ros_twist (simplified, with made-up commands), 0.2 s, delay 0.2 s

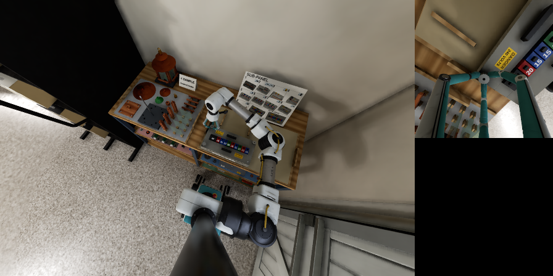R 522 149 88, 0 1 -100, -100 -6 0, 20, tips 0 -16 199, 14 9 199, -14 8 199. Base. Camera 92 18 988, 35 13 -93, 36 -93 0

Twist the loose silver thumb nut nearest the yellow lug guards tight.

twist: {linear: {x: 0.000, y: 0.000, z: 0.000}, angular: {x: 0.01, y: 0.00, z: -2.02}}
gripper: {position: 0.006}
thumb: {thumb_x: 0.000, thumb_y: 0.000, thumb_z: 0.000}
index: {index_x: 0.000, index_y: 0.000, index_z: 0.000}
middle: {middle_x: 0.000, middle_y: 0.000, middle_z: 0.000}
cmd_vel: {linear: {x: 0.000, y: 0.000}, angular: {z: 0.00}}
